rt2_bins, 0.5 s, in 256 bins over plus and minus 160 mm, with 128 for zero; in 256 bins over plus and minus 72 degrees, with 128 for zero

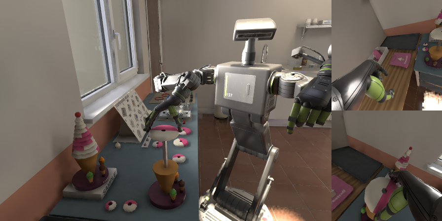R 588 -46 312, 29 24 -93, 73 -68 5, 96, tips 15 -15 121, 23 119 118, 4 110 124, -13 105 121, -28 102 104. L 472 353 412, -1 -17 -98, -100 7 0, 27, tips 15 -18 124, 15 -76 125, 6 -43 74, -10 -41 66, -22 -39 60. Base. Camera 1046 465 648, -64 -69 -35, -72 69 -4

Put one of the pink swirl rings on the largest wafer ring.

0 128 128 105 128 128 128 1 128 128 128 128 128 128 128 128 128 128 128 128 128 128 128 128 128 128 128 128 128 184 128 128 128 128 128 128 128 128 128 128 128 128 128 128 128 128 128 128
